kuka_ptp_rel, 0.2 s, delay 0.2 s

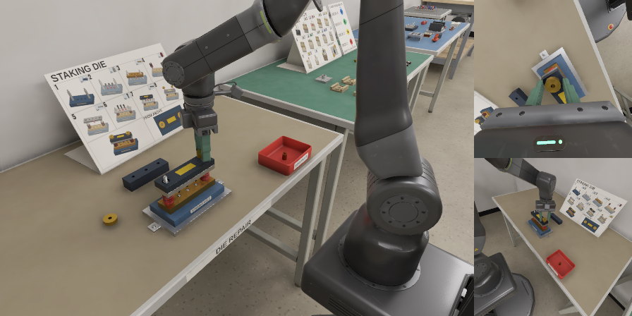R joints -24 26 94 0 60 138, 483 114 129, 0 0 -100, -91 42 0, 39. Torso joints 439. Base. Camera -36 546 544, 57 -61 -54, -73 -68 0

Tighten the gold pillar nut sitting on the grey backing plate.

PTP_REL {A1 0.04, A2 -0.10, A3 0.05, A4 -0.08, A5 -0.03, A6 -23.81}
